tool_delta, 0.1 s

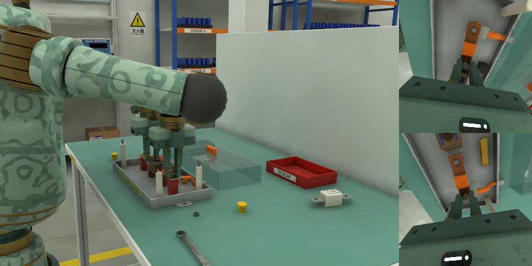R -69 325 963, 0 100 0, 89 0 45, 17. L -140 325 1103, 1 100 0, 89 0 46, 17. Base. Camera 392, 0 22 97, 100 0 0

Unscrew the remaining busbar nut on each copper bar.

R500500500500500500510 L500501499500500500510 B500500500
